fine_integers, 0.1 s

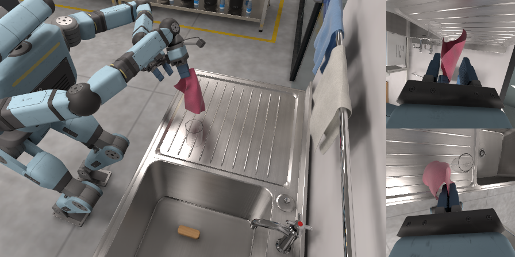R 665 152 1138, 43 -31 -85, 12 -91 39, 2. L 553 216 1058, 74 -39 -56, 47 88 0, 42. Camera 944 -663 1831, -19 62 -76, 96 29 0
66489,15179,113794,26993,2826,5835,199,55296,21607,105815,5276,21090,-2748,4178

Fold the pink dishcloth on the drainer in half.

66492,15169,113800,26997,2805,5843,0,56281,20151,106091,4008,21063,-2154,4178
